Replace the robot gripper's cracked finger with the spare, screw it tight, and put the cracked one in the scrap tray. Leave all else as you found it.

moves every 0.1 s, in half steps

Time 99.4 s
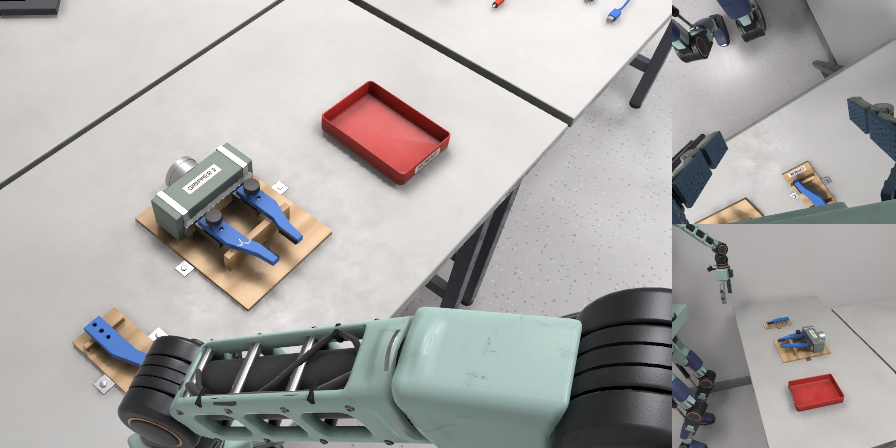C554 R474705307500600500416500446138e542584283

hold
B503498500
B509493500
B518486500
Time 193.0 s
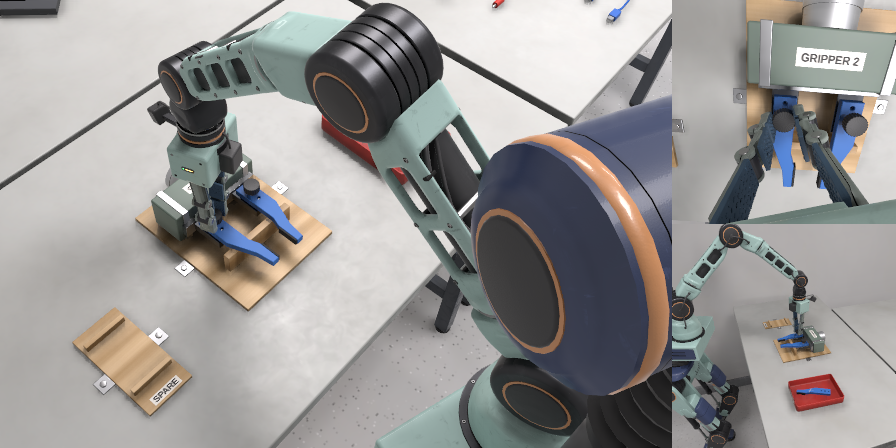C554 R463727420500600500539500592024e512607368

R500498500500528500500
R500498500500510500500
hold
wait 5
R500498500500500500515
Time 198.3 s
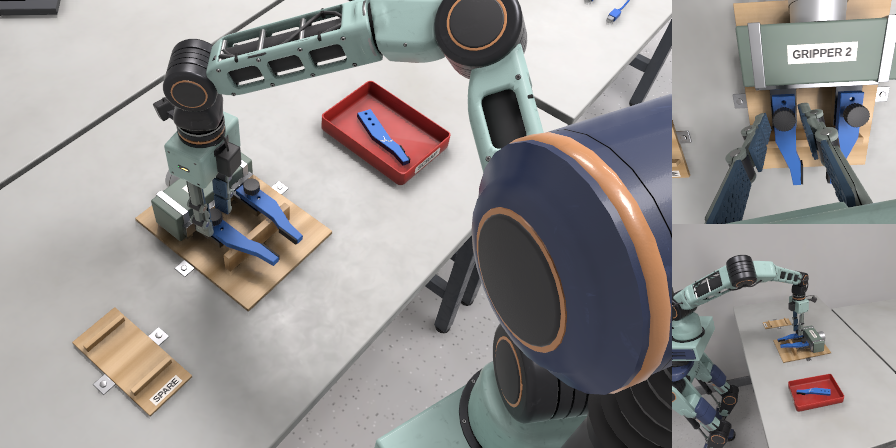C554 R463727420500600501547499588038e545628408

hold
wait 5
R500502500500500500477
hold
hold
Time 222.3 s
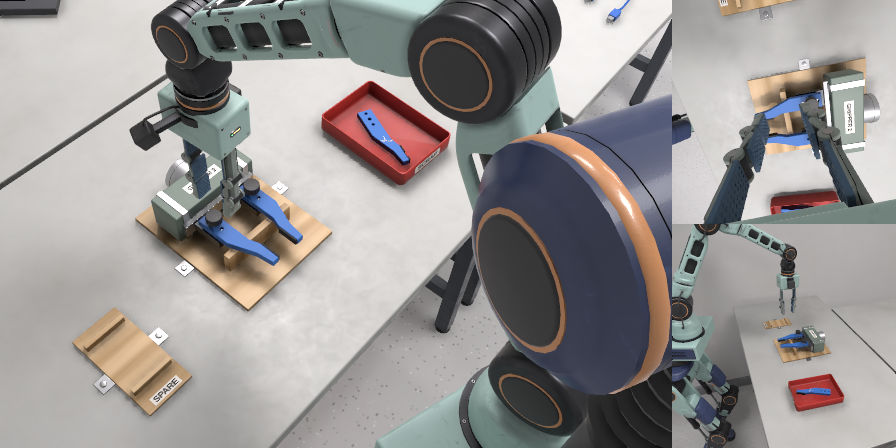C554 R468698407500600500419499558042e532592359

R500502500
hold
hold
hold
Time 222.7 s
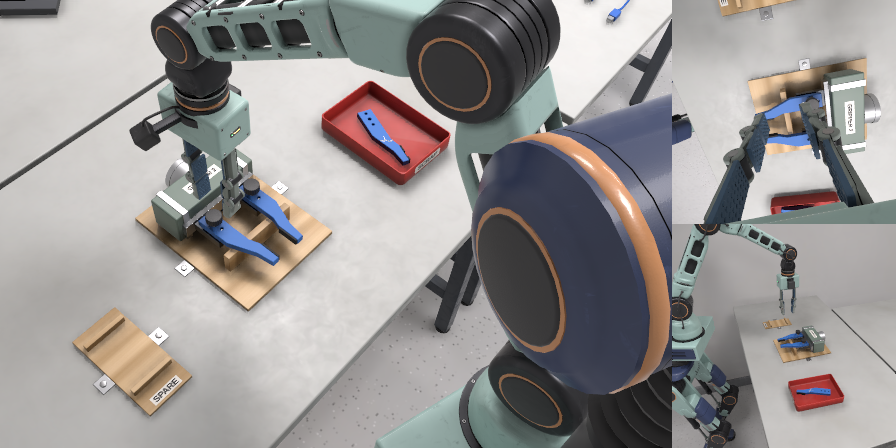C554 R468699407500600500419500558042e532592359

hold
hold
hold
hold
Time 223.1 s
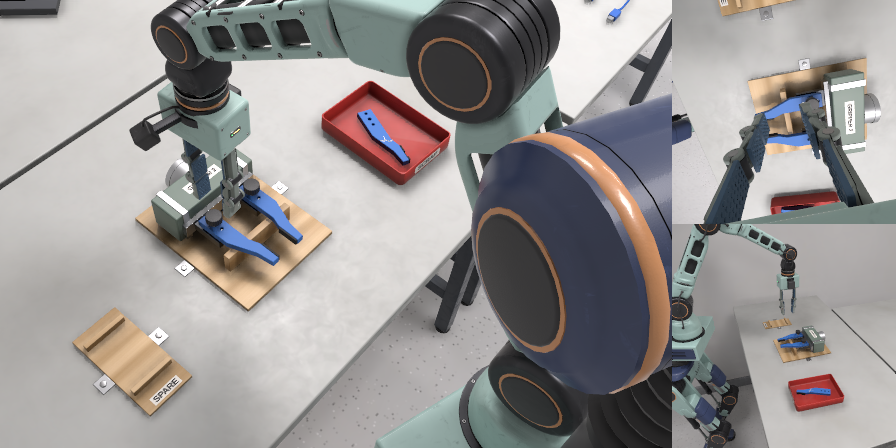C554 R468699407500600500419500558042e532592359

done
